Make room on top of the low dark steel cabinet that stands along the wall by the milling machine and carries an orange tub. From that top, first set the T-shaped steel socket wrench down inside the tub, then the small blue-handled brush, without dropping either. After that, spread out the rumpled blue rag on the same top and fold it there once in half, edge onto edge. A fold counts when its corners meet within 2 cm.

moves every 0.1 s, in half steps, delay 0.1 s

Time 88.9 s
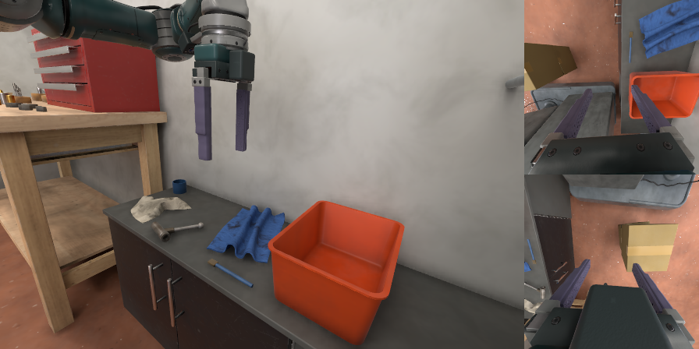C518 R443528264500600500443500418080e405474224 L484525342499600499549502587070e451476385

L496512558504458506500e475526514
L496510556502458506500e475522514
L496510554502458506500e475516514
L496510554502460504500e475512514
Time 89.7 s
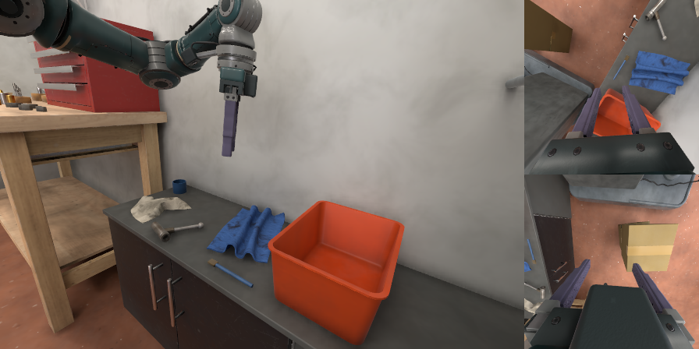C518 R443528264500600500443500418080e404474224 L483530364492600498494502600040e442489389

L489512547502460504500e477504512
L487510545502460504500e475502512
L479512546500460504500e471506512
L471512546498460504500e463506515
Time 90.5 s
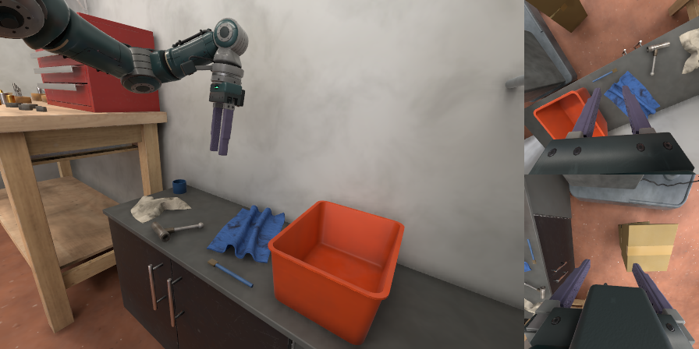C518 R443528264500600500443500418080e404474224 L473534382489599490442502581040e428492394

L447514540498460504500e442514506
L447514540496460504500e444514502
L447514540496460504500e446512500
L447514542496460504500
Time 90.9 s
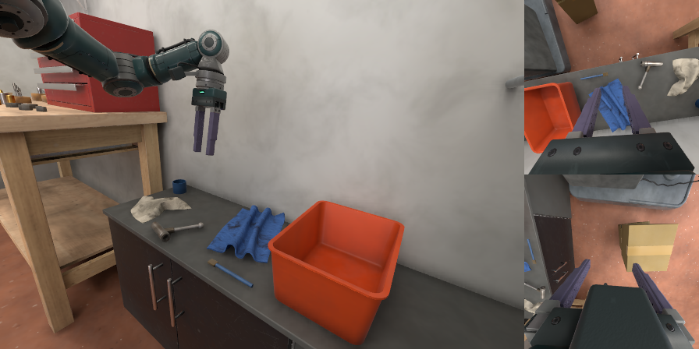C518 R443528264500600500443500418080e405474224 L462537390490598485422502562040e417495395

L449516542496460504500
L449516540496460504500
L446516538496460504500
L446516536498460504500
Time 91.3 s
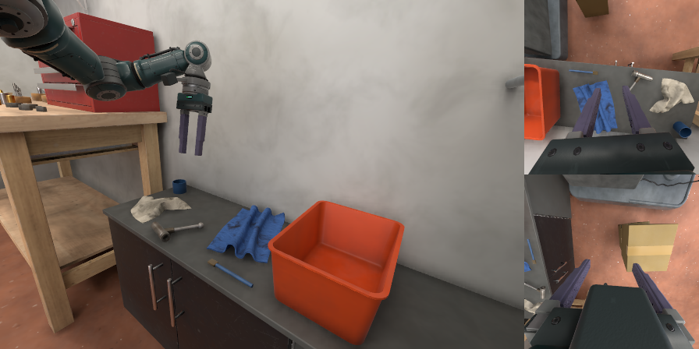C518 R443528264500600500443500418080e405474224 L452540398493598479408501538040e407497394

L450516531498460502500
L456516525496460500500
L459514521496460500500
L463514519496460500500
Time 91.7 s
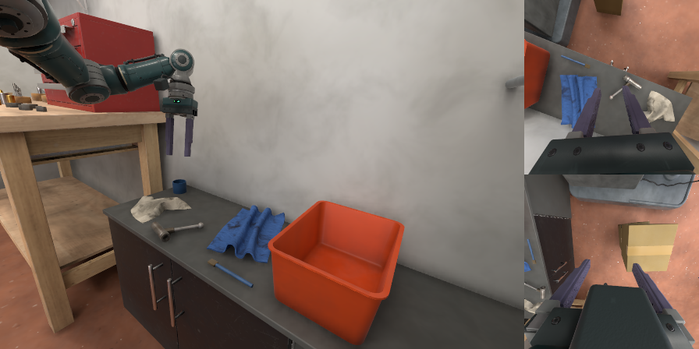C518 R443528264500600500443500418080e405474224 L442543404498597476401501511040e398499392

L463514519496460498500
L461516517496460498500
L461516517496460498500
L461516515496460500500
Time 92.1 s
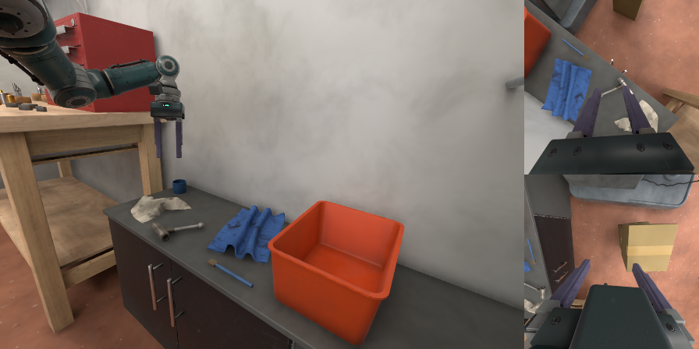C518 R443528264500600500443500418080e405474224 L434546408506596473401502483040e391502389

L461516515494460500500
L461516517494460498500
L461516519496460498500
L461516517496460498500
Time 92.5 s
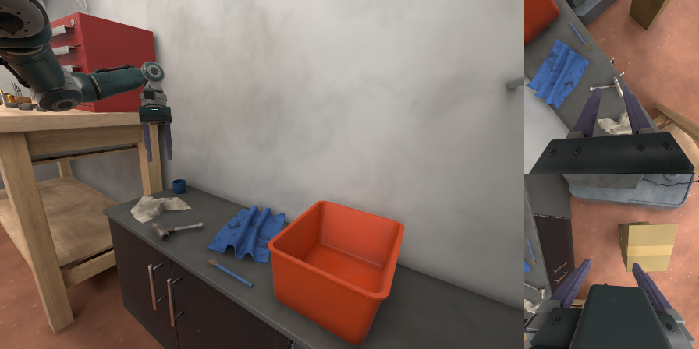C518 R443528264500600500443500418080e405474224 L427549411515595472410501457040e386504385

L461516517496460500500
L461516517496460500500
L469512514498468500500
L482508507
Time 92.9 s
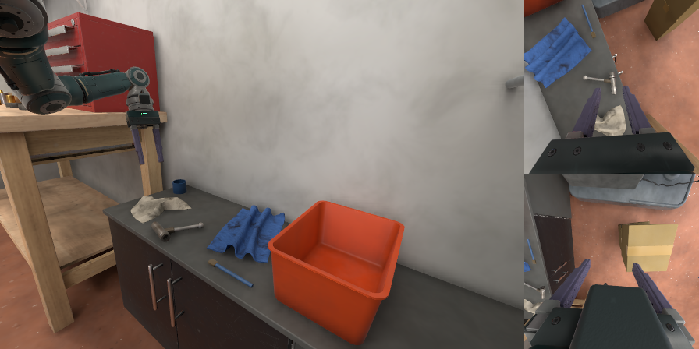C518 R443528264500600500443500418080e405474224 L419552415522594475425500434040e381505381

L496502502500496500500
hold
hold
L500500500500500500500
hold
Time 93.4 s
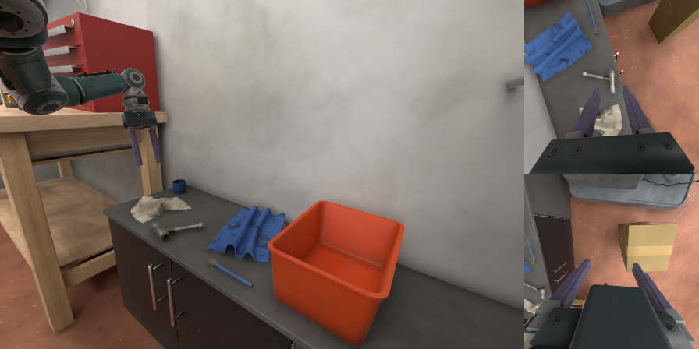C518 R443528264500600500443500418080e405474224 L418553415524594475428500430040e380505380

hold
R500506500e500506500 L500508500e498504500
R500518500e500518500 L500518500e498516500
R500534500e500532500 L500532500e500532500
R500546500e500544500 L500544500e500542500
R500556500e500552500 L500556500e502548498
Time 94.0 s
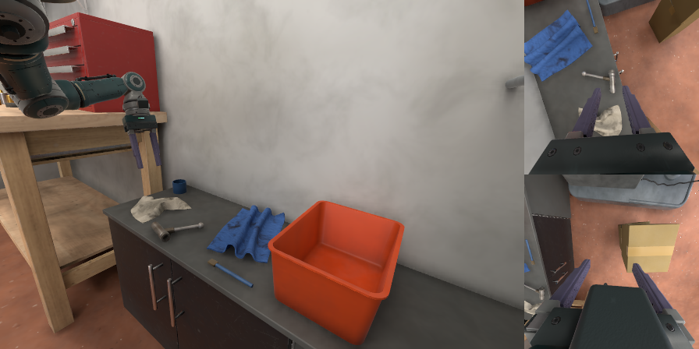C518 R443532264500600500443500418080e405477224 L418556415524594475428500430040e380508380

R500552500e500548500 L500552500e500546498
R500550500e500548500 L500550500e502546500
R500542500e500544500 L500542500e500544500
R500544500e500544500 L500544500e500544500
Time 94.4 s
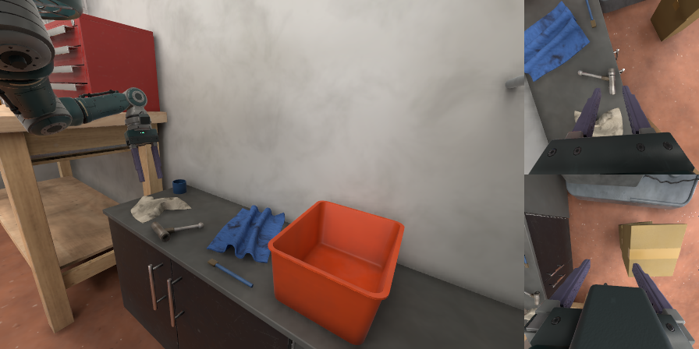C518 R443542264500600500443500418080e404487224 L418567415524594475428500431040e380517380

R500544500e500542500 L500544500e500544500
R500542500e500542500 L498542500e500542500
R500538500e500540500 L500538500e500540500
R500538500e500540500 L500540500e500540500
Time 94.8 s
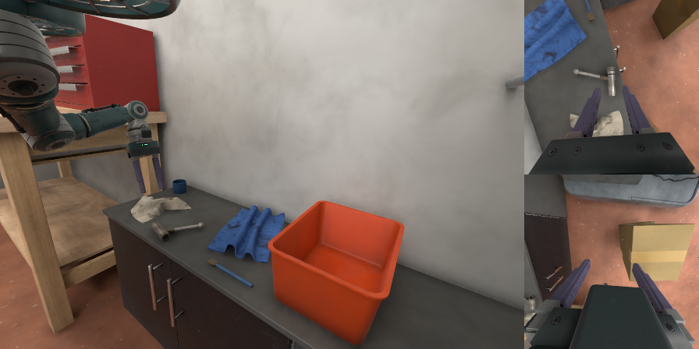C518 R443551264500600500443500418080e404495224 L418575415524594475428500431040e380526380

R500540500e500540500 L500540500e500540500
R500540500e500540500 L500540500e500540500
R500540500e500540500 L500538500e500540502
R500540500e500542500 L500540500e500542502
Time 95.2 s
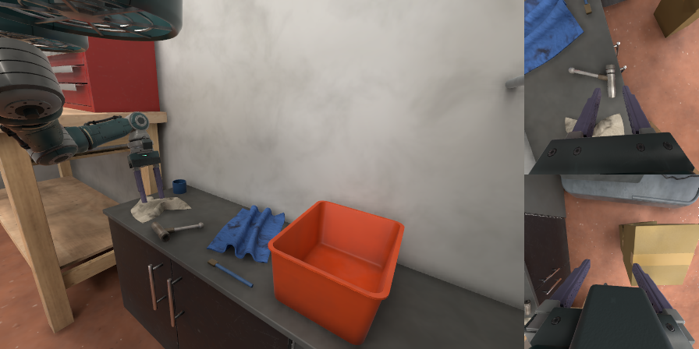C518 R443558264500600500443500418080e405503224 L418583415524594475428500431040e380534380

R500540500e500542500 L500540500e498542502
R500532500e500538500 L500532500e498540502
R500518500 L500518500e498526502
hold
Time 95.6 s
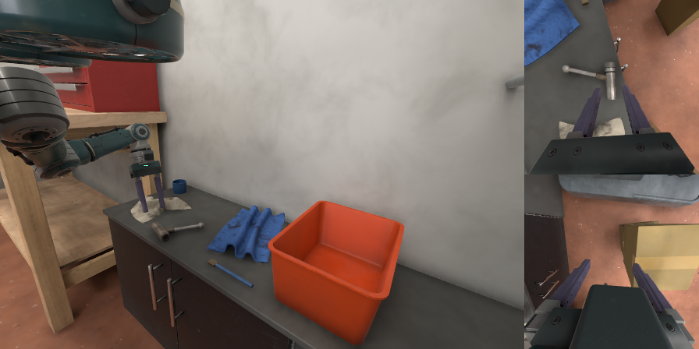C518 R443566264500600500443500418080e404512224 L418591415524594475428500430040e380542380

hold
hold
hold
hold
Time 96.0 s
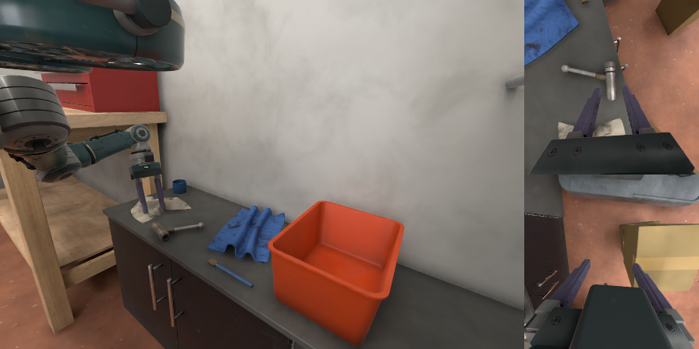C518 R443567264500600500443500418080e405513224 L418591415524594475428500430040e380543380

L504522500
L506542500500502500500
L508556497500504500500
L506558498
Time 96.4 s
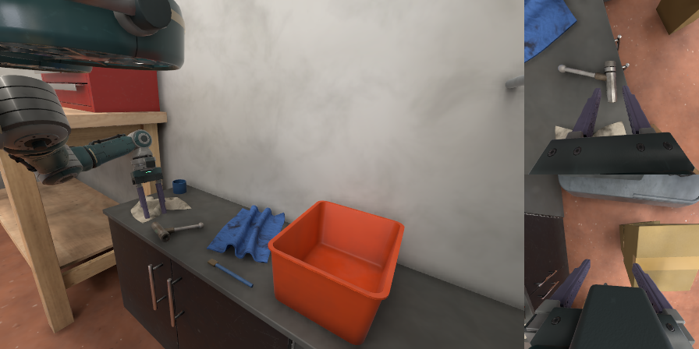C518 R443567264500600500443500418080e405513224 L419597415524594475428500431040e381545380

L504552500500502500500
L502542500
L502524500
L500510500
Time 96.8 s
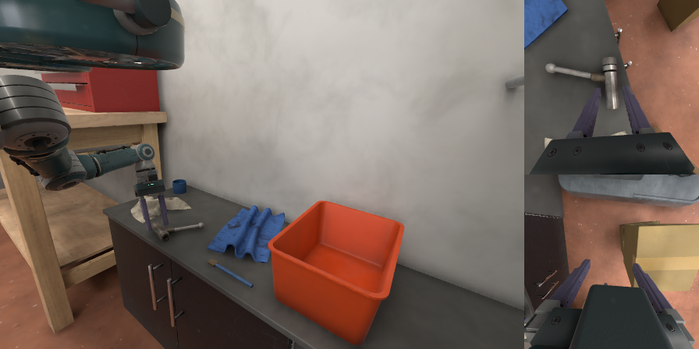C518 R443567264500600500443500418080e405513224 L420606415523594474426500432040e384548379

hold
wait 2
L500502500
L500506500
L500512500
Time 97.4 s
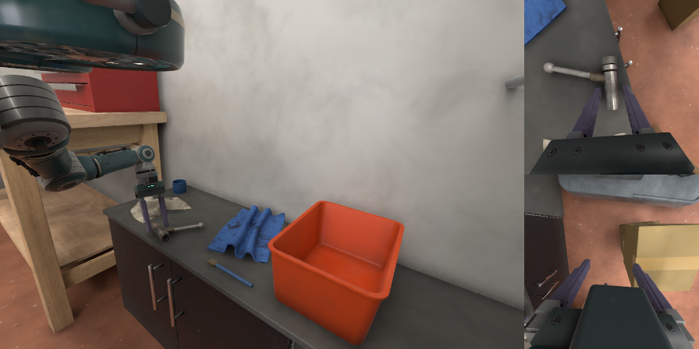C518 R443567264500600500443500418080e405513224 L419607415523594475427500432040e384548379

L502514500
L502514500
L500512502
L500512502
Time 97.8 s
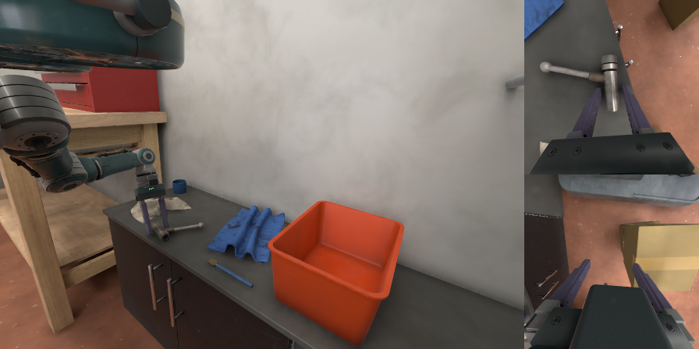C518 R443567264500600500443500418080e405513224 L420609415523594475427500432040e384549379

L500512500
L500500500
hold
hold
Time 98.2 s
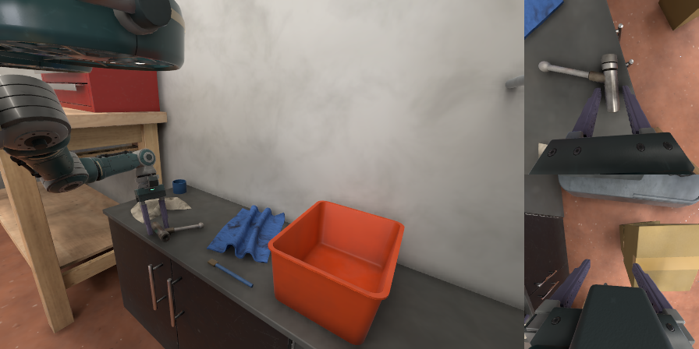C518 R443567264500600500443500418080e405513224 L420610415523594475427500432040e385549379

hold
hold
hold
L498500500500500500460
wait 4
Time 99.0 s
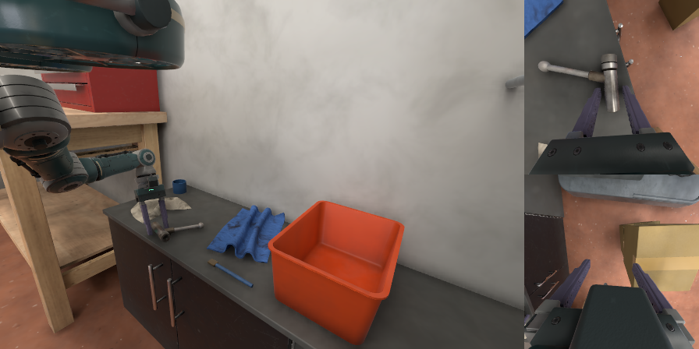C518 R443567264500600500443500418080e405513224 L420610415523594475427500432040e385549379

hold
hold
hold
L500490500
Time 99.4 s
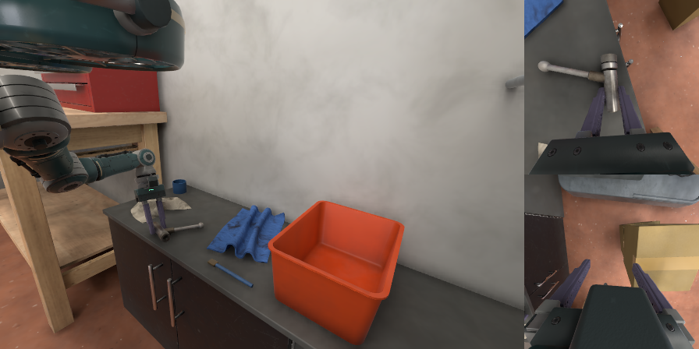C518 R443567264500600500443500418080e405513224 L419610415523594475427500432025e385549379

L500470500
L502448502
L502434502
L500436504
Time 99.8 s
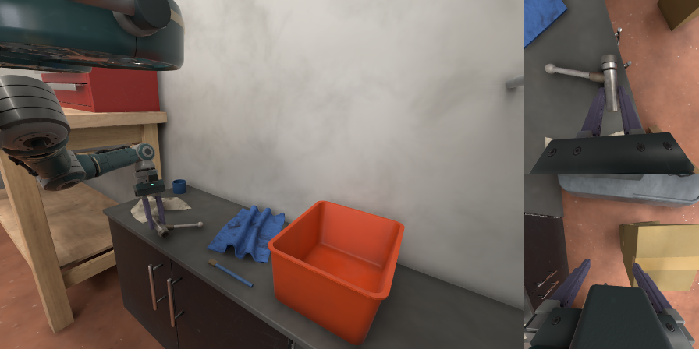C518 R443567264500600500443500418080e405513224 L419604415523594475427500432024e383548379

L500460502500500498500
hold
hold
hold
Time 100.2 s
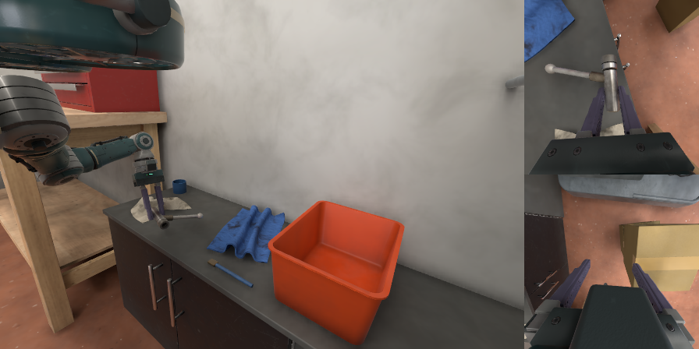C518 R443567264500600500443500418080e405513224 L419597415523594475427500432025e382545380

hold
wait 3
Le510512497
Le518520495
L514492495
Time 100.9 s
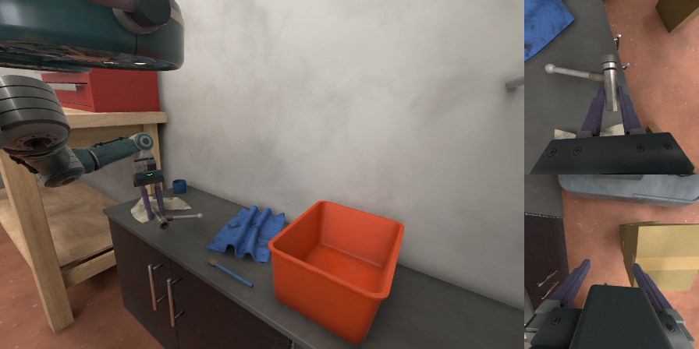C518 R443567264500600500443500418080e405513224 L419597415523594475427500432025e382546380

L537482483500496498500e504506498
L564472470500494498500e504506500
L581464460500492496500e506500506
L593460454498492496500e519502509
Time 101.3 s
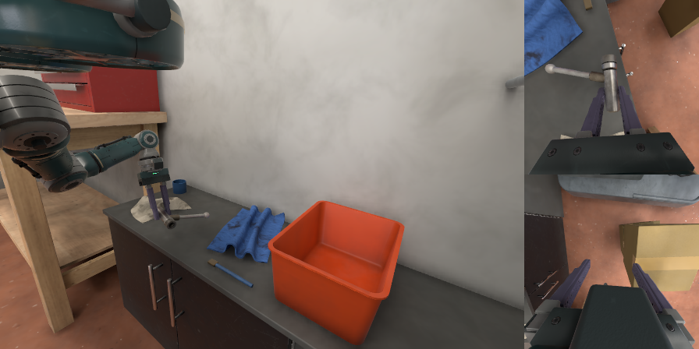C518 R442567264500600500443500418080e405513224 L428594411523594476429500430025e384549379

L595458453498492496500e537512512
L597456451498492496500
L597456453498492496500
L595458453498492498500
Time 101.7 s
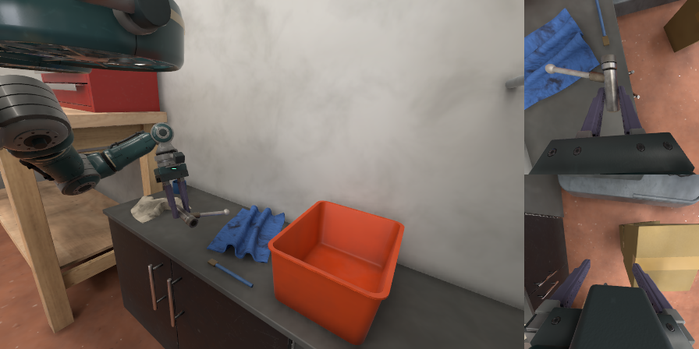C518 R443567264500600500443500418080e405513224 L446586401526594477433500426025e390551381

L597460453500492498500
L597460451500492496500
L597462451498492496500
L595464451498492498500
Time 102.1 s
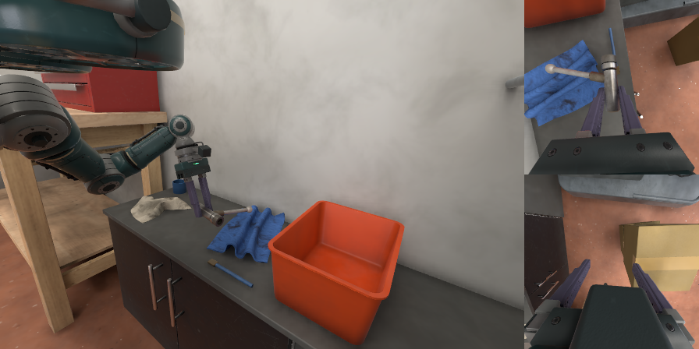C518 R443567264500600500443500418080e405513224 L465579391527594479437500422025e403551385

L597464451500490498500
L597462453500490496500
L599462451500492496500
L599466451498492496500
